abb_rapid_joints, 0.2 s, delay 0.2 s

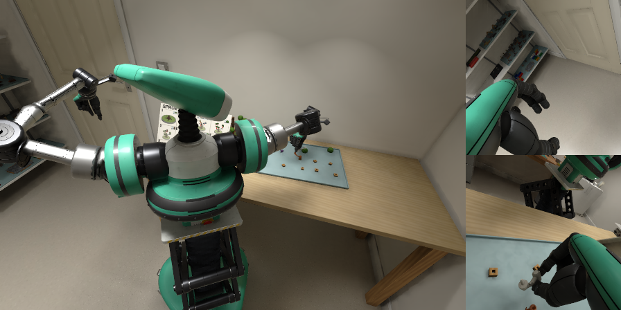R joints 118 77 -142 48 -47 115 32, 277 -598 97, -20 10 -98, -42 89 18, 2, tips 15 34 124, 16 57 126, 7 45 63, -10 43 56, -22 42 51. L joints -8 110 36 115 81 -84 67, 475 368 331, 0 0 -100, -85 -53 0, 45, tips 15 -16 124, 24 -76 125, 6 -77 125, -10 -40 66, -21 -39 59. Torso joints 242. Base. Camera -538 44 835, 74 -24 -63, -28 -96 3
T_ROB_R: MoveAbsJ [117.6,77.0,-141.7,48.5,-47.2,114.8,31.9], vmax, fine, tool0;
T_ROB_R: g_MoveTo 1.6;
T_ROB_R: Set_thumb [15.2,34.4,124.5];
T_ROB_R: Set_index [15.7,57.3,126.3];
T_ROB_R: Set_middle [6.8,44.7,63.2];
T_ROB_R: Set_ring [-9.7,42.8,56.4];
T_ROB_R: Set_little [-21.7,41.6,51.4];
T_ROB_L: MoveAbsJ [-8.1,109.8,35.7,114.7,81.5,-83.8,66.6], vmax, fine, tool0;
T_ROB_L: g_MoveTo 45.4;
T_ROB_L: Set_thumb [15.3,-16.4,124.1];
T_ROB_L: Set_index [23.8,-76.4,125.0];
T_ROB_L: Set_middle [6.3,-77.0,125.2];
T_ROB_L: Set_ring [-10.2,-40.3,66.0];
T_ROB_L: Set_little [-21.2,-38.7,59.3];
Set_torso [242.0];
Set_base [0.0,0.0,0.0];

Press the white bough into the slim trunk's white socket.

T_ROB_R: MoveAbsJ [111.0,84.8,-127.7,51.3,-40.7,111.7,61.3], vmax, fine, tool0;
T_ROB_R: g_MoveTo 0.0;
T_ROB_R: Set_thumb [16.5,41.4,122.5];
T_ROB_R: Set_index [17.0,50.1,124.3];
T_ROB_R: Set_middle [6.8,44.3,65.7];
T_ROB_R: Set_ring [-9.7,41.7,58.6];
T_ROB_R: Set_little [-20.9,40.6,53.1];
T_ROB_L: MoveAbsJ [-8.1,109.8,35.8,114.7,81.5,-83.9,66.6], vmax, fine, tool0;
T_ROB_L: g_MoveTo 45.5;
T_ROB_L: Set_thumb [15.3,-15.9,123.8];
T_ROB_L: Set_index [23.8,-76.1,125.0];
T_ROB_L: Set_ring [-10.2,-40.3,66.1];
T_ROB_L: Set_little [-20.9,-38.8,59.3];
